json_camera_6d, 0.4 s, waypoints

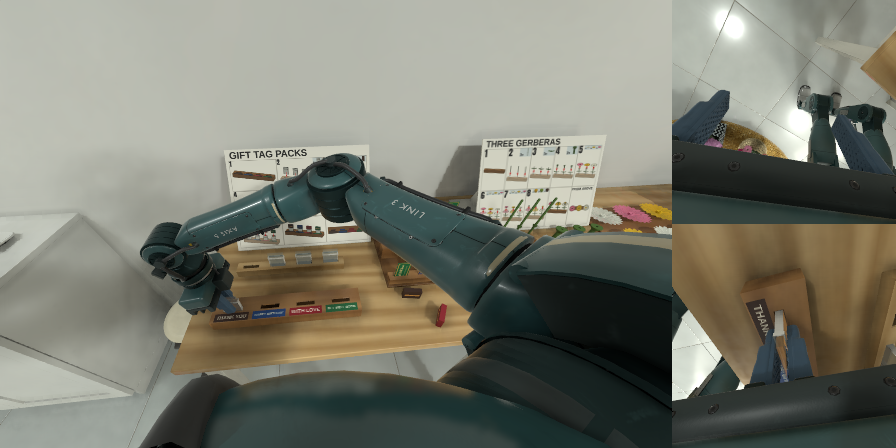R -243 185 514, 17 72 67, -9 -67 74, 9. L -485 225 234, 0 74 67, 88 -32 35, 110. Base. Head -28 42. Camera 537, 0 -74 -67
{"right": {"position": [-0.243, 0.185, 0.514], "rotation": [-0.981, 0.190, 0.048, -0.093, -0.669, 0.738], "gripper": 0.009}, "left": {"position": [-0.485, 0.225, 0.234], "rotation": [-0.471, -0.593, 0.653, 0.882, -0.318, 0.348], "gripper": 0.110}, "base": [0.000, 0.000, 0.000], "head": [-0.490, 0.734]}

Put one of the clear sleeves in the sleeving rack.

{"right": {"position": [-0.243, 0.191, 0.519], "rotation": [-0.981, 0.190, 0.047, -0.094, -0.669, 0.738], "gripper": 0.006}, "left": {"position": [-0.485, 0.225, 0.234], "rotation": [-0.471, -0.593, 0.653, 0.882, -0.318, 0.348], "gripper": 0.110}, "base": [0.000, 0.000, 0.000], "head": [-0.490, 0.734]}
